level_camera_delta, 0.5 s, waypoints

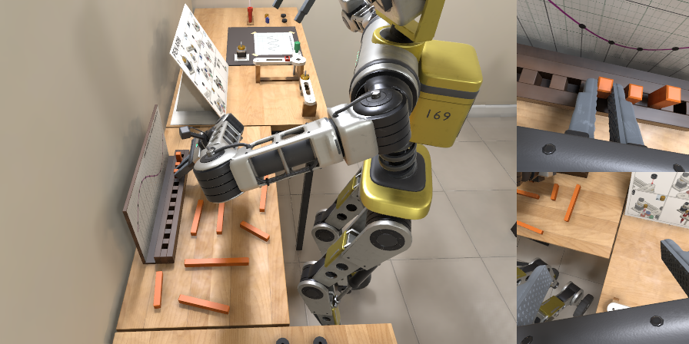R 85 392 1082, -51 82 -27, -47 -1 88, 110. L -220 719 757, -71 71 -3, -3 0 100, 13. Base. Camera 769, 0 69 72, 100 0 0

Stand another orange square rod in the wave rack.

L500500500500500500515 B500500500
